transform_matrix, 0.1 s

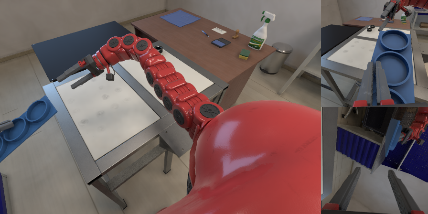R 726 -52 258, 19 92 -35, -23 39 89, 61. L 683 172 228, 31 -88 -35, -93 -36 9, 5. Camera 145 -47 667, 50 -40 -77, -62 -78 0
right matrix: -0.955 -0.226 0.191 0.726 0.091 0.388 0.917 -0.052 -0.281 0.894 -0.350 0.258; gripper: 0.061
left matrix: 0.205 -0.930 0.306 0.683 -0.303 -0.358 -0.883 0.172 0.931 0.088 -0.355 0.228; gripper: 0.005

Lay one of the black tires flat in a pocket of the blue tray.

right matrix: -0.994 -0.103 -0.028 0.670 -0.060 0.322 0.945 -0.029 -0.088 0.941 -0.326 0.273
left matrix: 0.207 -0.929 0.306 0.682 -0.301 -0.358 -0.884 0.172 0.931 0.090 -0.354 0.228; gripper: 0.000
